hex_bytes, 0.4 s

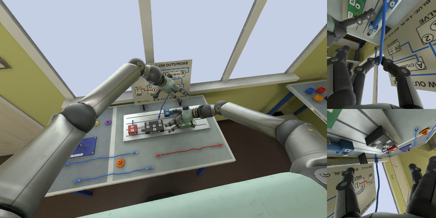R 51 692 472, -84 52 16, -33 -24 -91, 126, tips 0 -76 145, 23 102 129, 0 74 147, -23 102 129. L 56 543 574, 44 79 43, -65 -5 76, 0, tips 0 3 145, 23 -78 145, 0 -7 148, -23 -77 145. Base. Camera 845, 0 79 62, 100 0 0

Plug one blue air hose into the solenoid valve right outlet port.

8047C588781580F7E719B80088280180080080080077F801800800800800800800800800800FFF800800800800800800800800800800800800800800800
